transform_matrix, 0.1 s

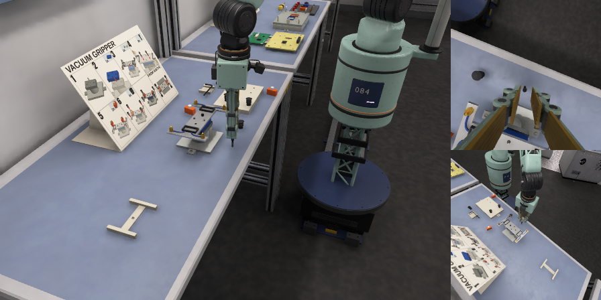R 737 -379 72, 0 -1 -100, 97 26 0, 24. Base. Camera 1628 -59 682, -75 -29 -59, -36 93 0
matrix: -0.255 0.967 0.000 0.737 0.967 0.255 -0.007 -0.379 -0.006 -0.002 -1.000 0.072; gripper: 0.024
base: 0.000 0.000 0.000

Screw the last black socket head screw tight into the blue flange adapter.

matrix: -0.255 0.967 0.005 0.735 0.967 0.255 0.005 -0.379 0.003 0.006 -1.000 0.054
